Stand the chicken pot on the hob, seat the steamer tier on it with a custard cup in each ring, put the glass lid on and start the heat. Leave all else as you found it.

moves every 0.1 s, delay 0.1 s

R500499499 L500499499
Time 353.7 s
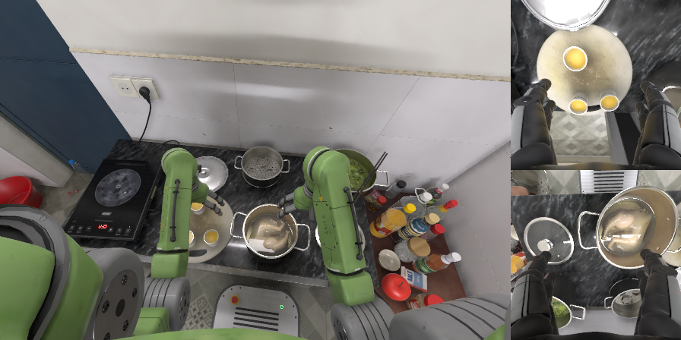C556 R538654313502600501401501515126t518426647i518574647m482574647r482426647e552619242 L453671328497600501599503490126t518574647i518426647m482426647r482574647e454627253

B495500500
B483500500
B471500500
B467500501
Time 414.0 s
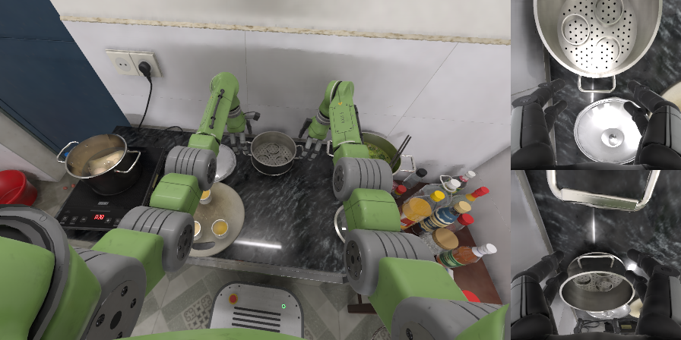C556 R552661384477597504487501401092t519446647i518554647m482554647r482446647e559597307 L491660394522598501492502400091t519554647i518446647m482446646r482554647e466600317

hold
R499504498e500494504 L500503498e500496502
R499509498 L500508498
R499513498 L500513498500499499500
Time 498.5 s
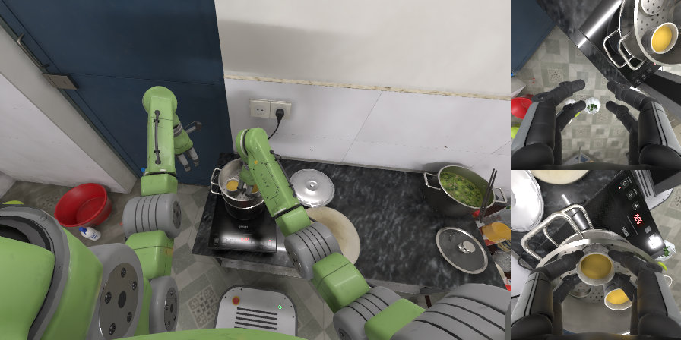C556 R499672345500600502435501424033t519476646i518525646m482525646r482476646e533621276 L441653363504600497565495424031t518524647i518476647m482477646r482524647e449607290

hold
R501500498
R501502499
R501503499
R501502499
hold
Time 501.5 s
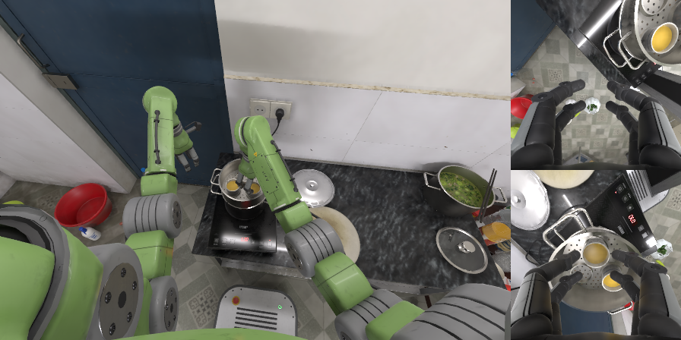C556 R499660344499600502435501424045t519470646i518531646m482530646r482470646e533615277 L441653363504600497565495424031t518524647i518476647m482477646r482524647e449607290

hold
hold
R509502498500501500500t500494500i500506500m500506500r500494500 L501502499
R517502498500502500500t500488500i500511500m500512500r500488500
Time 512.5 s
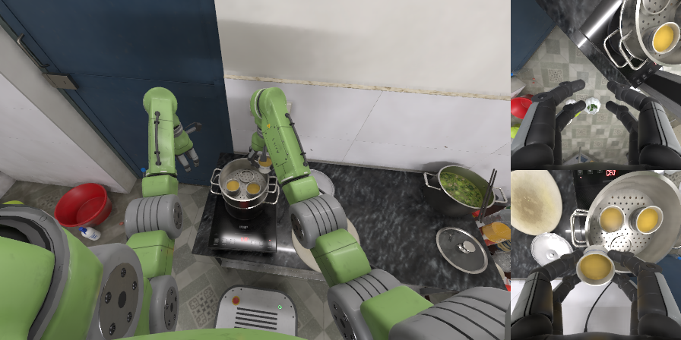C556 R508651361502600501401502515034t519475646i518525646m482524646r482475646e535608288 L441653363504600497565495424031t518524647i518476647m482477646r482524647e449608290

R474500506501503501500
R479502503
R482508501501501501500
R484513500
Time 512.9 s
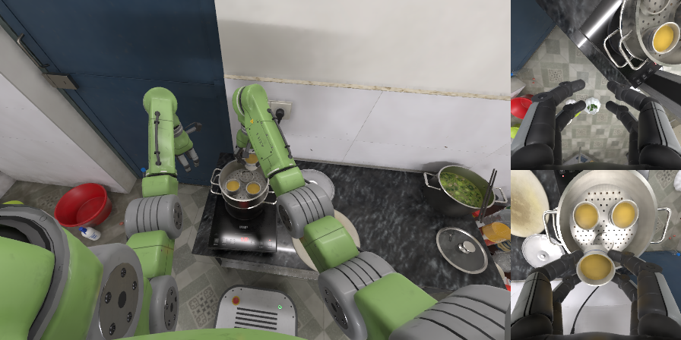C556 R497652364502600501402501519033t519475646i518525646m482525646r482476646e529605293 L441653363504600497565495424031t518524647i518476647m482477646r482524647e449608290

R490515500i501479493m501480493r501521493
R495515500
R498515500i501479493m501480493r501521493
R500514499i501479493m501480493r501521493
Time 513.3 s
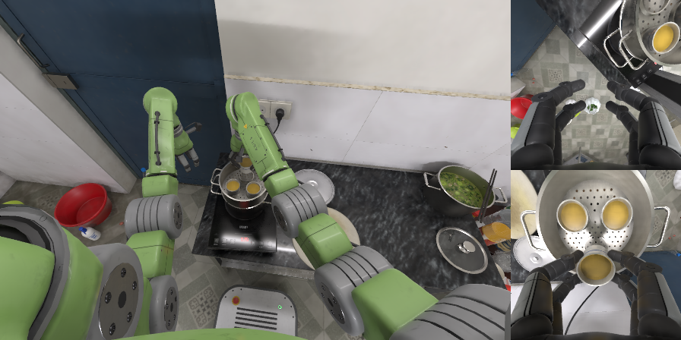C556 R493659365501600502402501519033t519475646i518525646m482525646r482476646e526607294 L441653363504600497565495424031t518524647i518476647m482477646r482524647e449608290

R502513499i501479493m501480493r501521493
R503513499i501479493m501480493r501521493e500509501
R502512499i501479493m501480493r501521493
R501510498i501479493m501480493r501521493
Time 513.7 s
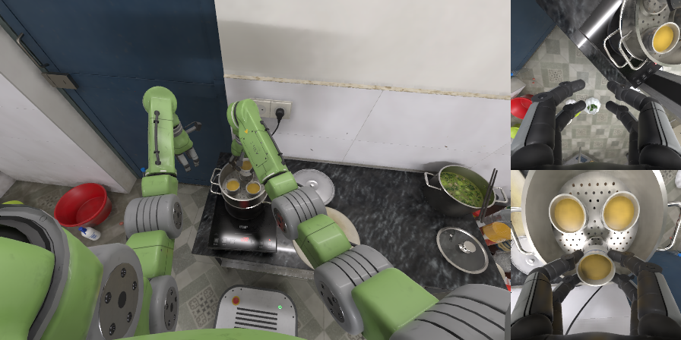C556 R493664365501600502402501519033t519475646i518525646m482525646r482476646e526609294 L441652363504600498565495424031t518524647i518476647m482477646r482524647e449607290

R500504499i501479493m501480493r501521493
Ri501479493m501480493r501521493
Ri502479493m502480493r501521493
Ri502479493m502480493r502521493
Ri502479493m502480493r502521493
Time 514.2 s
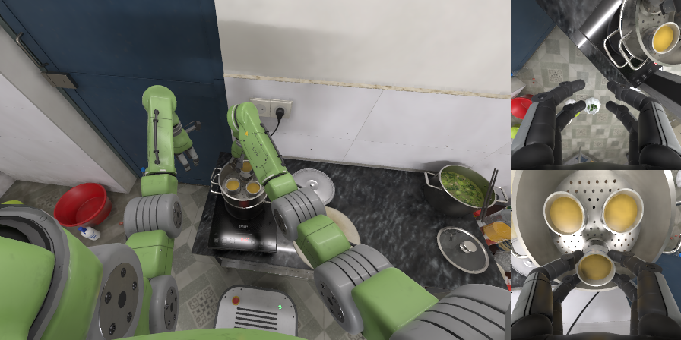C556 R493666365501600502402501519033t519475646i518525646m482525646r482476646e526611294 L441652363504600497565495424031t518524647i518476647m482477646r482524647e449608290

Ri502479493m502480493r502521493
R502499498i502479493m502480493r502521493
Ri502479493m502480493r502521493
Ri502479493m502480493r502521493
Ri502479493m502480493r502521493
Ri502479493m502480493r502521493
Ri502479493m502480493r502521493
R501500498i502479493m502480493r502521493e499504502
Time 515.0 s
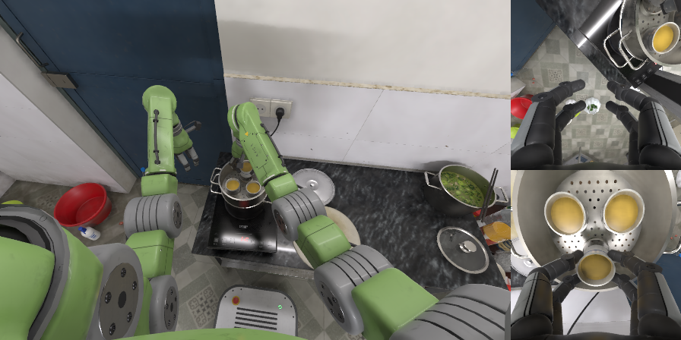C556 R493666365501600502402501519033t519475646i518525646m482525646r482476646e526611294 L441652363504600497565495424031t518524647i518476647m482477646r482524647e449608290

R501502497i502479493m502480493r502521493
R501504496i502479493m502480493r502521493
R501504496i502479493m502480493r502521493
R501504496i502479493m502480493r502521493
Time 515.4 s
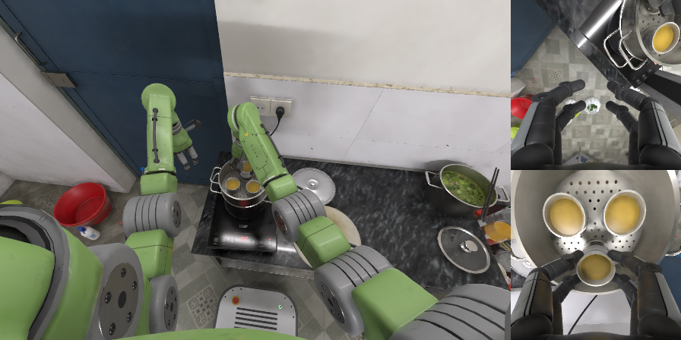C556 R493666364501600502402501519033t519475646i518525646m482525646r482476646e527612293 L441651363504600497565495424031t518524647i518476647m482477646r482524647e449607290

Ri502479493m502480493r502521493
Ri502479493m502480493r502521493
Ri502479493m502480493r502521493
Ri502479493m502480493r502521493
R501499499i502479493m502480493r502521493
R500500499i502479493m502480493r502521493
R500502499i502479493m502480493r502521493
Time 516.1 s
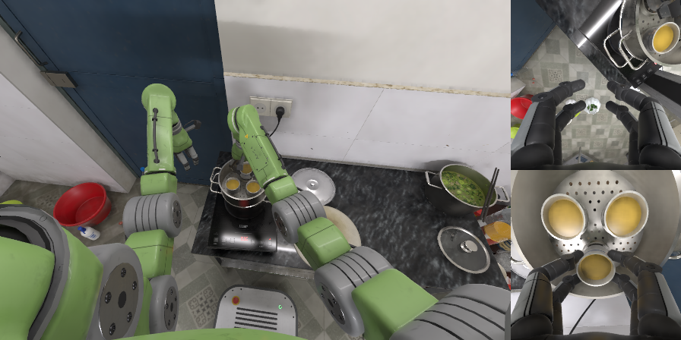C556 R493668364501600502402501519033t519475646i518525646m482525646r482476646e527612293 L441651363504600497565495424031t518524647i518476647m482477646r482524647e449607291

R501505499i502479493m502480493r502521493
R501505499i502479493m502480493r502521493
Ri502479493m502480493r502521493
Ri502479493m502480493r502521493
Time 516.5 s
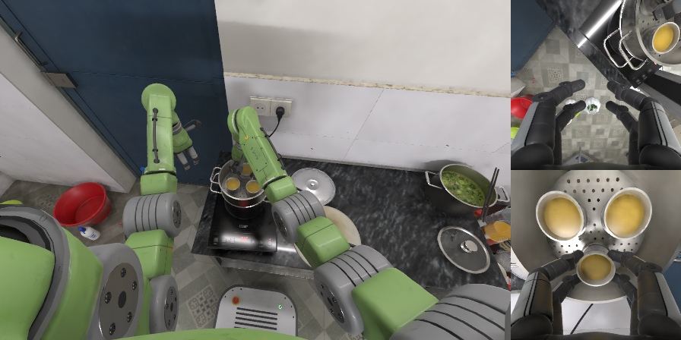C556 R492670364501600502402501519033t519475646i518525646m482525646r482476646e527613293 L441651363504600497565495424031t518524647i518476647m482477646r482524647e449607291

Ri502479493m502480493r502521493
Ri502479493m502480493r502521493
R501500498i502479493m502480493r502521493
R501501498i502479493m502480493r502521493
R501502498i502479493m502480493r502521493
R501503498i503479493m503480493r503521493
R501502498i503479493m503480493r503521493
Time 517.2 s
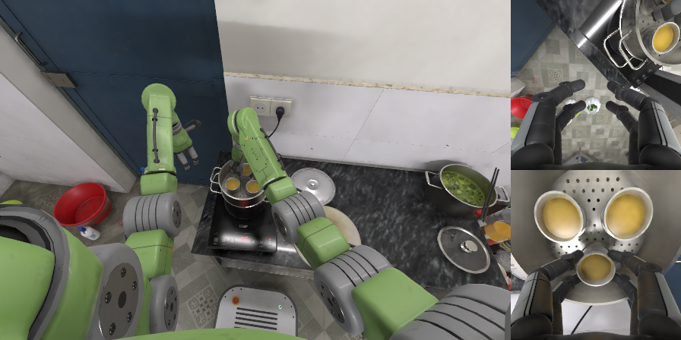C556 R492670364501600502402501519033t519475646i518525646m482525646r482476646e527613293 L441651363504600497565495424031t518524647i518476647m482477646r482524647e449607291

Ri503479493m503480493r503521493
Ri503479493m503480493r503521493
Ri503479493m503480493r503521493
Ri503479493m503480493r503521493
Rt499507498i501489497m501489497r501511497
R501500499t500499500i500499500m500499500r500501500
Ri500501500m500501500r500499500
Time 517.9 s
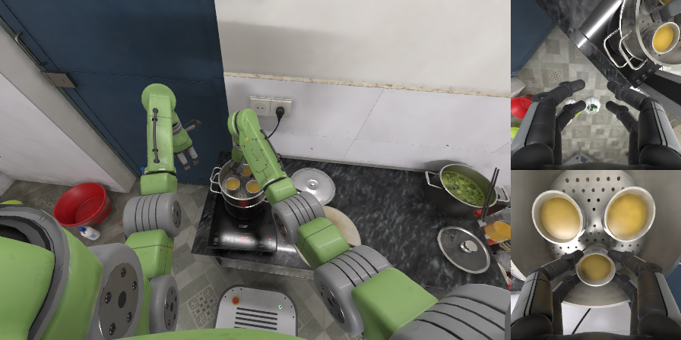C556 R492671364501600502402501519033t519475646i518525646m482525646r482475646e527613292 L441651363504600497565495424031t518524647i518476647m482477646r482524647e449607291

Rt500499500i500501500m500501500r500499500
Rt500499500i500502500m500501500r500498500
Rt500498500i500502500m500502500r500498500
Rt500497500i500502500r500498500
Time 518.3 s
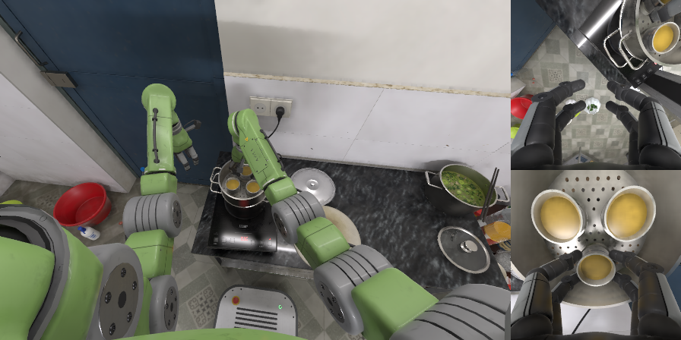C556 R492671364501600502402501519038t519473646i518527646m482527647r482473646e527613293 L441651363504600497565495424031t518524647i518476647m482477646r482524647e449607291

Rt500498500m500502499
Rt500499500
Rt500501500
hold
Rm500501500
R501498499
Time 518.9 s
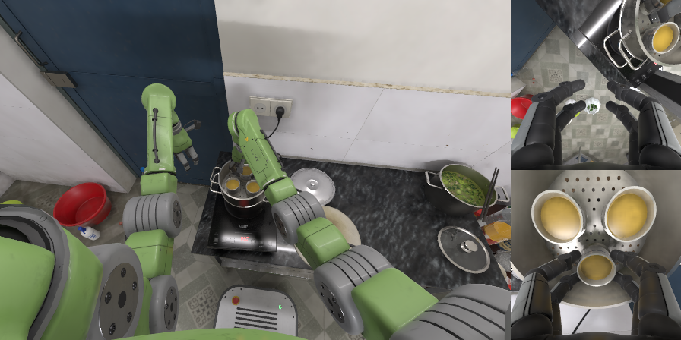C556 R492671364501600502402501519042t519471646i518529646m482529646r482471646e527613293 L441651363504600497565495424031t518524647i518476647m482477646r482524647e449607291

R501496499
R501492499
R501487498
R501483498
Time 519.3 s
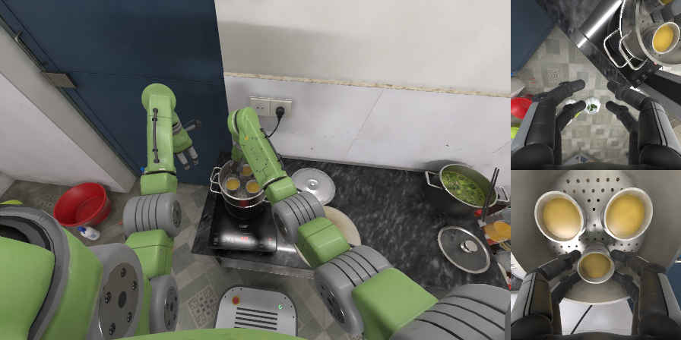C556 R492669364501600502402501519042t519471646i518529646m482530646r482471646e527613293 L441651363504600497565495424031t518524647i518476647m482477646r482524647e449607291

R501479498
R501475499t500499500i500501500r500499500
R501473499t499498500
R501478499m500501501r500498501
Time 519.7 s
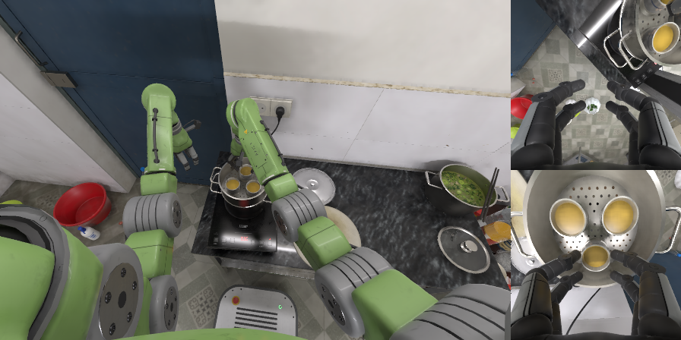C556 R492660364501600502402500519042t519471646i518529646m482530646r482471646e526610293 L441651363504600497565495424031t518524647i518476647m482477646r482524647e449607291

R501488499t499498501i500501501
hold
hold
hold
B500498500
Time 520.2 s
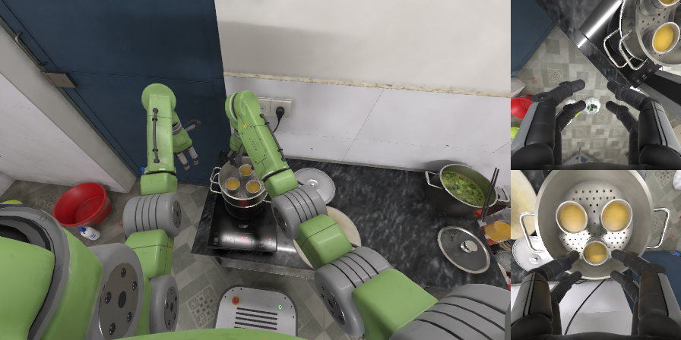C556 R492656364501600502402501519046t518469647i518531647m482531647r482469647e526608294 L441651363504600497565495424031t518524647i518476647m482477646r482524647e449607291

B500491500
B500482500
R504499498500500500500 B500472500
B500463500
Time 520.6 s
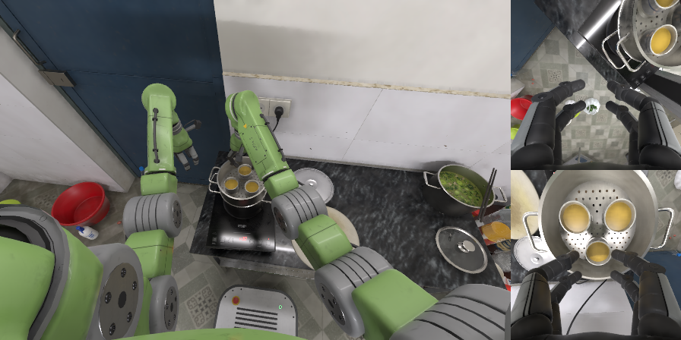C556 R494656364502600502402501519046t518469647i518531647m482531647r482469647e529608293 L442651363505600497565495424031t518524647i518476647m482477646r482524647e452607290

B500454500
B500447500
B500442500
B500438500
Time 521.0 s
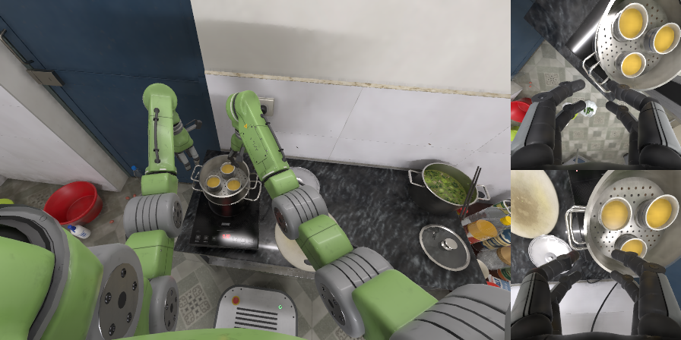C556 R493656364502600502402501519046t518469647i518531647m482531647r482469647e527608294 L442651363504600497565495424031t518524647i518476647m482477646r482524647e450607290

B500434500
B500432500
B500432500
B500433499
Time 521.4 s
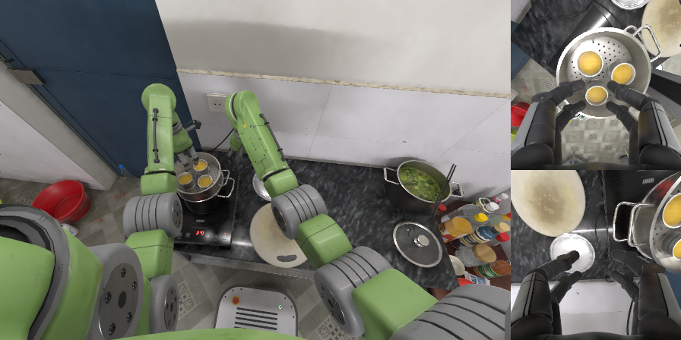C556 R493656364502600502402501519046t518469647i518531647m482531647r482469647e527608294 L441651363504600497565495424031t518524647i518476647m482477646r482524647e450607291

B500435500
B500439500
B500444500
B500451500
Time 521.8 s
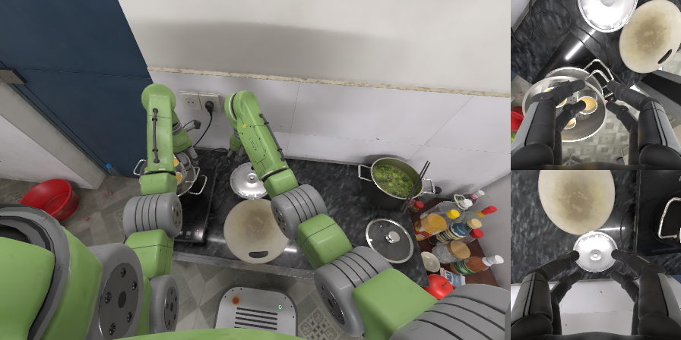C556 R492656364501600502402501519046t518469647i518531647m482531647r482469647e525608294 L441651363504600497565495424031t518524647i518476647m482477646r482524647e448607291

B500459500
B500467500
B500476500
B500486500
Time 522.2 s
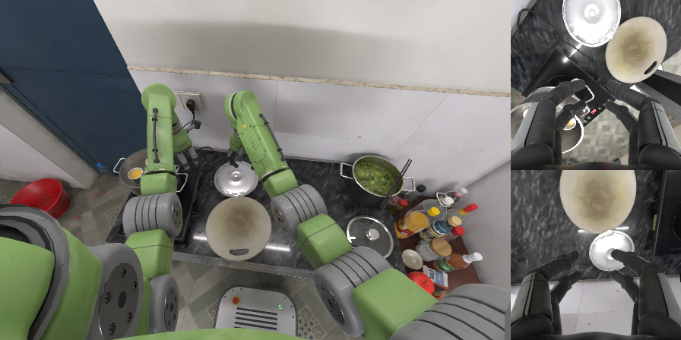C556 R492656364501600502402501519046t518469647i518531647m482531647r482469647e524608294 L440651363504600497565496424031t518524647i518476647m482477646r482524647e447607291

hold
hold
hold
hold
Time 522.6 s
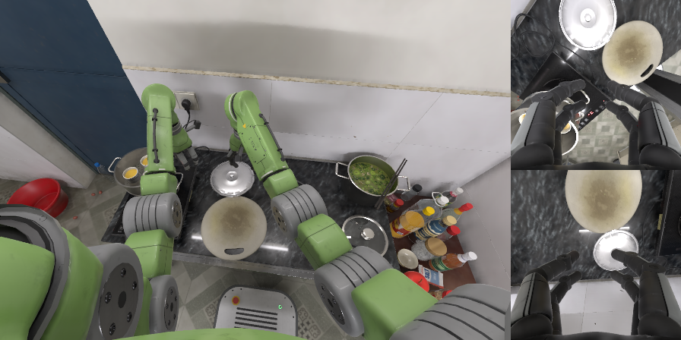C556 R492656364501600502402501519046t518469647i518531647m482531647r482469647e525608294 L441651363504600497565495424031t518524647i518476647m482477646r482524647e448607291

hold
L504498498
hold
hold
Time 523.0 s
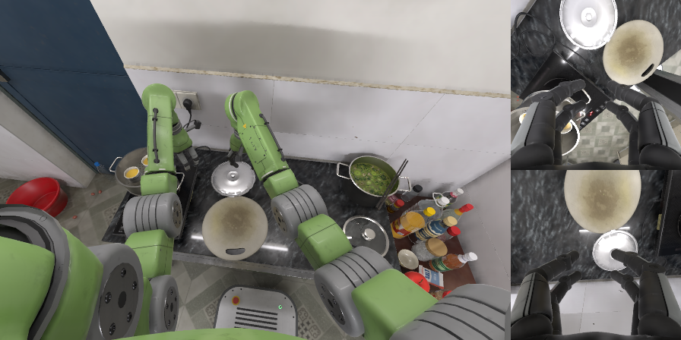C556 R493656364502600502402501519046t518469647i518531647m482531647r482469647e526608294 L441651363504600497565495424031t518524647i518476647m482477646r482524647e449607291

hold
R505501495i500501500m500501500r500499500
R512504491t500494500i500507500m500506500r500494500
R518506489t500490500i500510500m500510500r500490500
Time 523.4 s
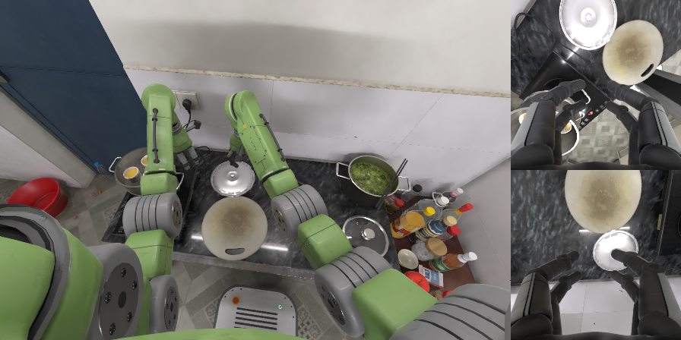C556 R493656363502600502402501519046t518469647i518531647m482531647r482469647e526608293 L441651363504600497565495424031t518524647i518476647m482477646r482524647e449607291

R522506488
R525507486
R525508485
R527510484
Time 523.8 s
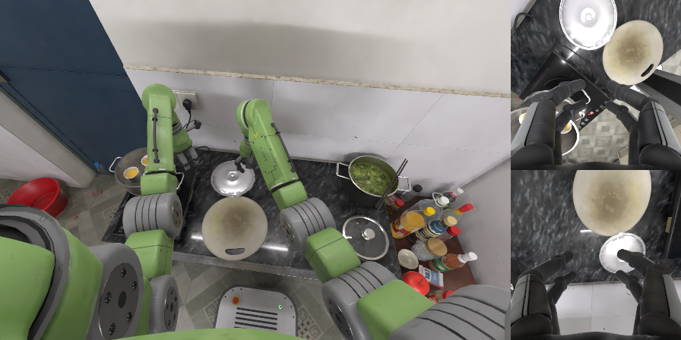C556 R501659359501600502402501519064t518459647i518540647m482540647r482460647e532614288 L441651363504600497565495424031t518524647i518476647m482477646r482524647e449607291

R530511484
R533512483
R536512482499501499500
R537513481
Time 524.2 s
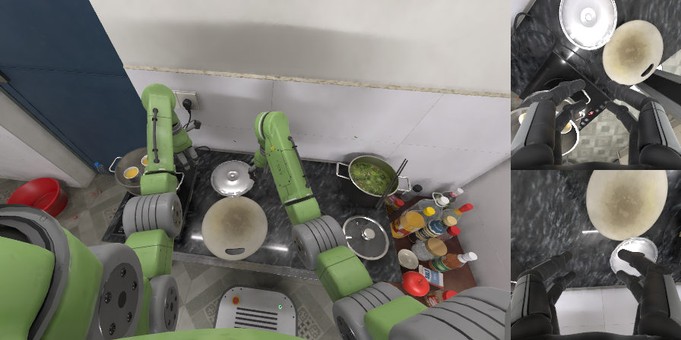C556 R514664352501600502402501519065t518459647i518540647m482540647r482459647e539620280 L441651363504600497565495424031t518524647i518476647m482477646r482524647e449607291

R538514481
R540516480
R541517479
R541516480
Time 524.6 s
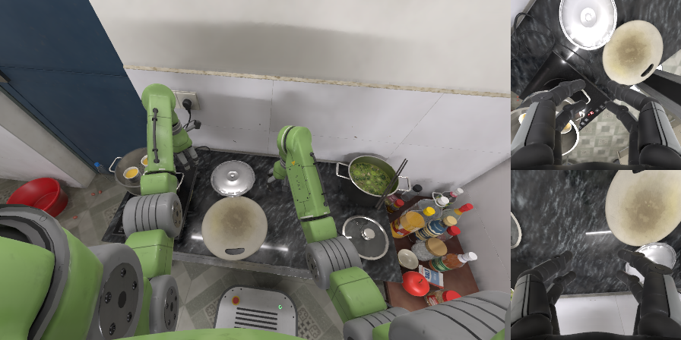C556 R530670345501600502402501520065t518459647i518540647m482541647r482459647e546626270 L441651363504600497565495424031t518524647i518476647m482477646r482524647e449607291

R542515481
R542516481500501500500
R543516480
R544515479499501499500
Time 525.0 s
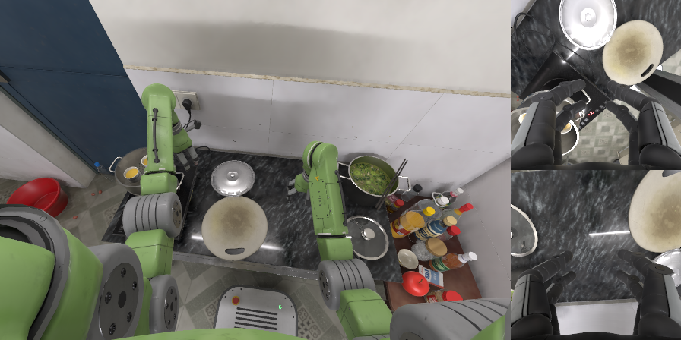C556 R547677337501600502402501520065t518459647i518540647m482541647r482459647e552631260 L441651363504600497565495424031t518524647i518476647m482477646r482524647e449607291

R544515478499501499500
R544516479500501499500
R544516480
R543515482500501499500
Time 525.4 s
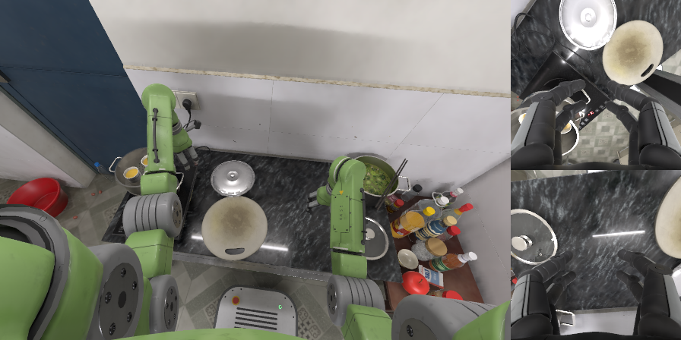C556 R566684328501600501402501521066t518459647i518540647m482541647r482459647e555634252 L441651363504600497565495424031t518524647i518476647m482477646r482524647e449607291

R541514484
R541514486
R540514488500501499500
R539515489
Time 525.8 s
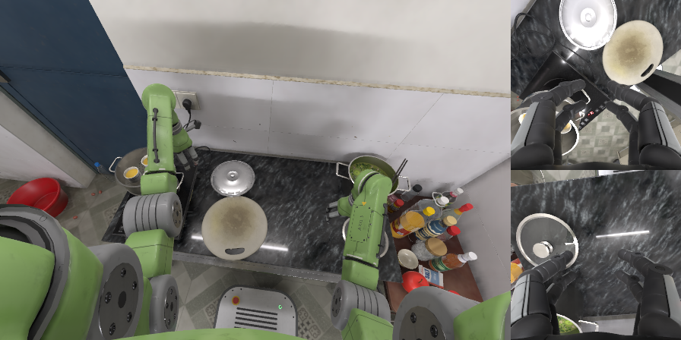C556 R584690321501600502403501522066t518459647i518540647m482541647r482459647e557635249 L441651363504600497565495424031t518524647i518476647m482477646r482524647e449607291

R537514491
R535514492
R533514494
R530514494
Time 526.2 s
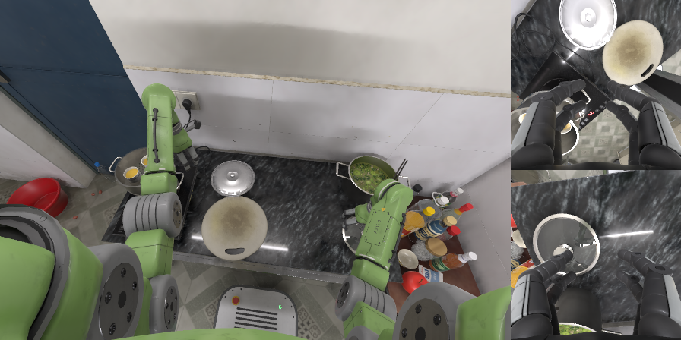C556 R600697317501600501403501523066t518459647i518540647m482541647r482459647e561636251 L441651363504600497565495424031t518524647i518476647m482477646r482524647e449607291

R528514495
R524512496
R521511496
R518509497
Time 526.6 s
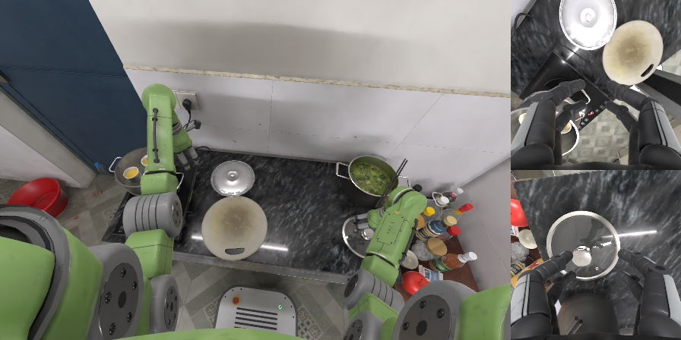C556 R612703315501600501403501523066t518459647i518540647m482541647r482459647e566636254 L441651363504600497565495424031t518524647i518476647m482477646r482524647e448607291

R515507498
R508504498
hold
R500499499
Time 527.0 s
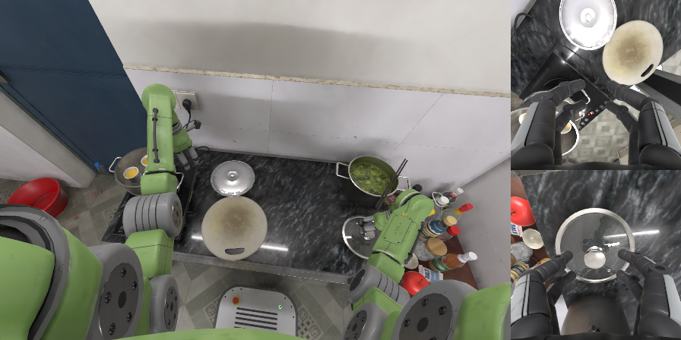C556 R618707315501600501403501523066t518459647i518540647m482541647r482459647e569636256 L441651363504600497565495424031t518524647i518476647m482477646r482524647e448607291

hold
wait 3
R499499500
hold
R499499499
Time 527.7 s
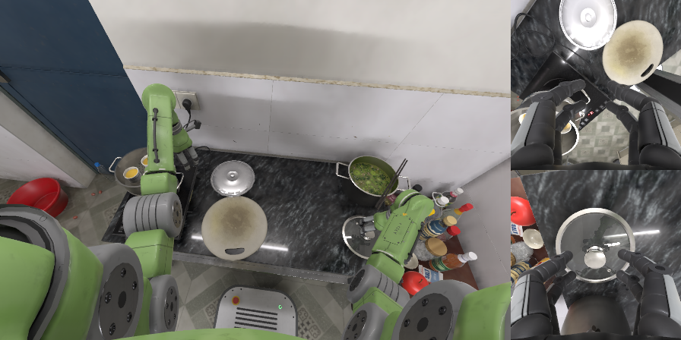C556 R618707315502600501403501523066t518459647i518540647m482541647r482459647e569636256 L441651363504600497565495424031t518524647i518476647m482477646r482524647e448607291

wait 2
R499504500
R500510500500501500500
R500514500
R501515500
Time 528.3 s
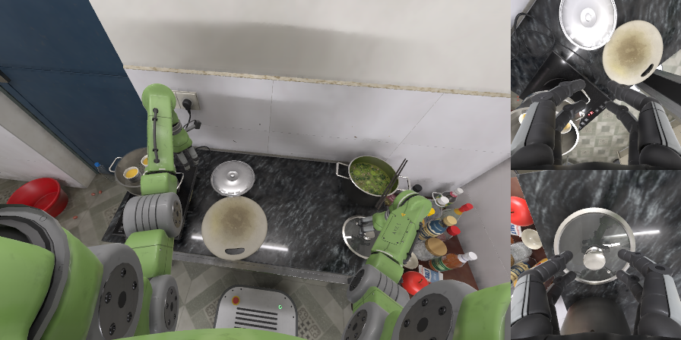C556 R618709315502600501403501524066t518459647i518540647m482541647r482459647e569636256 L441651363504600497565495424031t518524647i518476647m482477646r482524647e449607291

R500517499
R501516500
R500514499
R500510499
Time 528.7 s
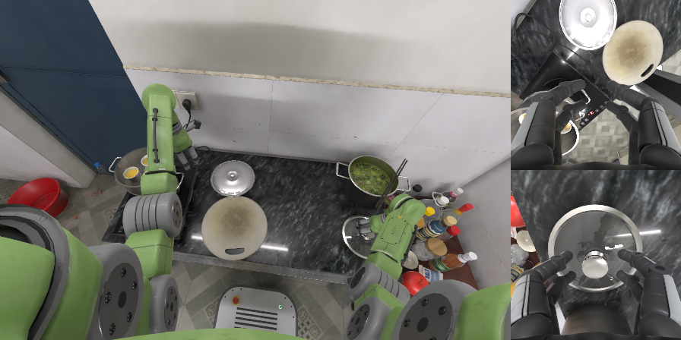C556 R618716315502600501403501524066t518459647i518540647m482541647r482459647e570637257 L441651363504600497565495424031t518524647i518476647m482477646r482524647e448607291

R499506498
hold
hold
R500499500
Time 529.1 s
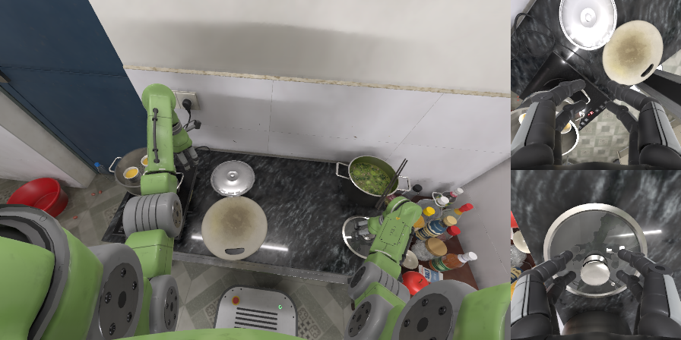C556 R618719315502600501403501524066t518459647i518540647m482541647r482459647e571637258 L441651363504600497565495424031t518524647i518476647m482477646r482524647e448607291

Rt500503500i500497500m500497500r500503500
Rt500505500i500495500m500495500r500505500
hold
Rt500505500i500495500m500495500r500505500
Rt500505500i500495500m500495500r500505500
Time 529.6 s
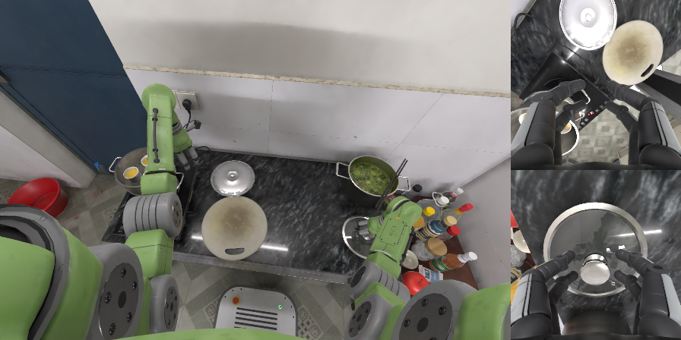C556 R618719315502600501403501524057t518463647i518536647m482536647r482463647e571637258 L441651363504600497565495424031t518524647i518476647m482477646r482524647e448607291

Rt500505500i500495500m500495500r500506500
Rt500506500i500494500m500495500r500506500
Rt500506500i500494500m500495500r500506500
Rt500506500i500494500m500495500r500506500
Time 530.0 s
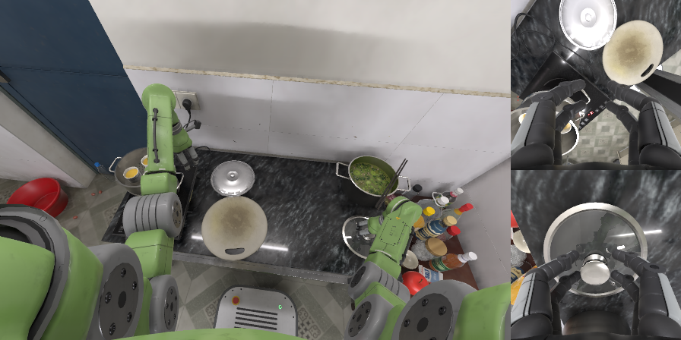C556 R618719315502600501403501524045t518470647i518531647m482531647r482469647e571637258 L441651363504600497565495424031t518524647i518476647m482477646r482524647e448607291

Rt500506500i500494500m500494500r500506500
Rt500506500i500494500m500495500r500506500
Rt500506500i500494500m500495500r500506500
Rt500506500i500494500m500494500r500506500
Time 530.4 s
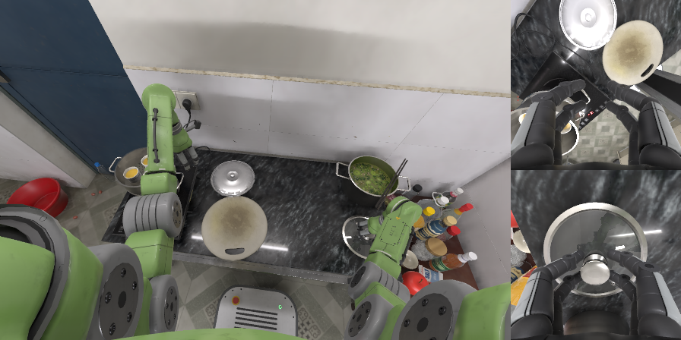C556 R618719315502600501403501524030t518477647i518524647m482525647r482476647e571637258 L441651363504600497565495424031t518524647i518476647m482477646r482524647e448607291

Rt500506500i500494500m500494500r500506500
Rt500506500i500494500m500494500r500501500
Rt500506500i500494500m500494500r500501499
Rt500506500i500494500m500500499
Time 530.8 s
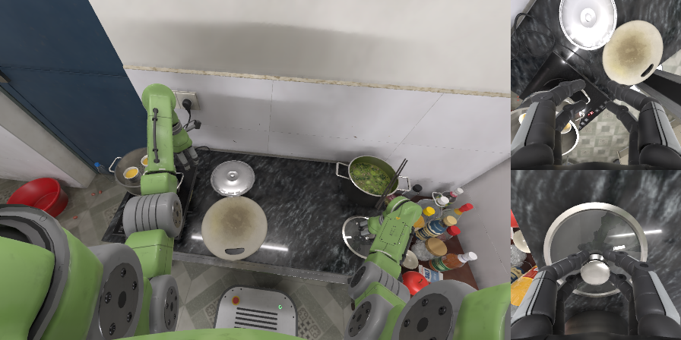C556 R618719315502600501403501524016t518485647i518517647m482520647r482479648e571637258 L441651363504600497565495424031t518524647i518476647m482477646r482524647e448607291

Rt500506500i500494500m500500499r500501499
Rt500506499i500494499
Rt500506500i500494500
Rt500500499i500494500
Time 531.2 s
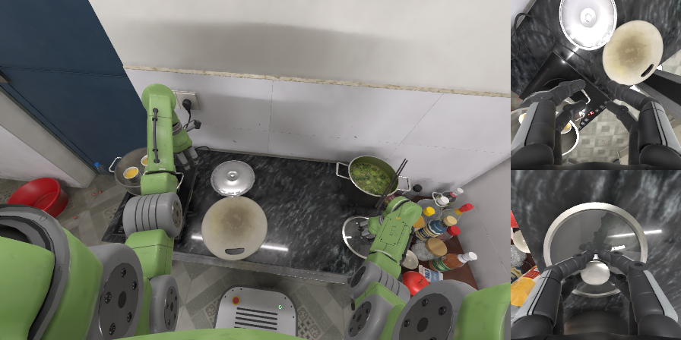C556 R618719315502600501403501524003t518491647i518510647m482520647r482479647e571637258 L441651363504600497565495424031t518524647i518476647m482477646r482524647e448607291

Rt500499500i500495500
Rt500510495i500486493m500485495r500516495
Rt500520490i500475484m500471487r500529487
Rt500518491i500479486m500475489r500526489
